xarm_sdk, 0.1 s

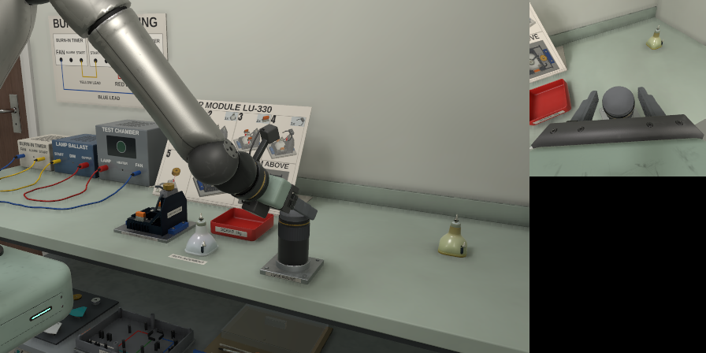R 462 424 126, 29 80 -53, 94 -34 0, 69. Base. Camera 775 -348 405, -42 87 -26, 90 44 2
arm.set_servo_cartesian([462.3, 424.0, 125.5, -179.9, -57.8, 70.1])
arm.set_gripper_position(531)
base.move(0.0, 0.0, 0.0)

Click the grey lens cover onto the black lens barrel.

arm.set_servo_cartesian([461.9, 422.7, 130.6, -180.0, -57.6, 70.1])
base.move(-0.1, 0.0, 0.0)
